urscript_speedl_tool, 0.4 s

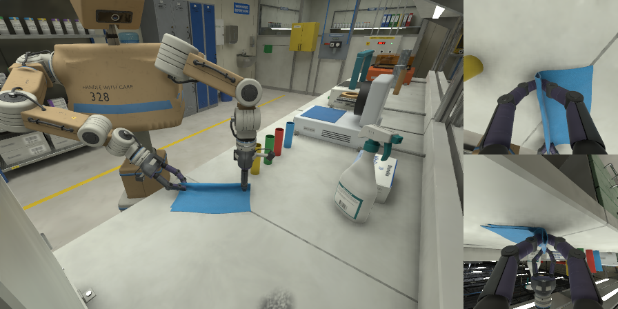R -168 440 561, 74 66 -9, 11 0 99, 0, tips 0 -3 147, 0 13 148. L 39 437 556, 0 100 1, -11 1 -99, 0, tips 0 5 146, 0 -9 146. Camera 460, 0 49 87, 100 1 0

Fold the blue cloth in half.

speedl(in_tool([0.001, 0.003, 0.001, 0.00, 0.00, 0.00]), a=5) # right
rq_move(255) # right
set_thumb([0.000, 0.000, 0.000]) # right
set_index([0.000, 0.000, 0.000]) # right
speedl(in_tool([0.000, -0.003, 0.001, 0.00, 0.00, 0.00]), a=5) # left
rq_move(254) # left
set_thumb([0.000, 0.000, 0.000]) # left
set_index([0.000, 0.000, 0.000]) # left
